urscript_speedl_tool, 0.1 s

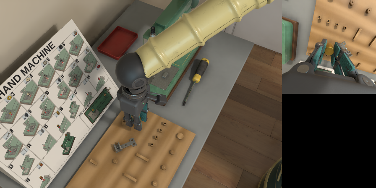R -20 773 444, 1 100 0, -46 0 -89, 24. Base. Camera 840, -1 82 57, 100 1 0

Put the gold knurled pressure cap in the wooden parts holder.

speedl(in_tool([0.001, 0.007, 0.075, -0.01, -0.03, 0.10]), a=5)
rq_move(223)
set_base([0.000, 0.000, 0.00])
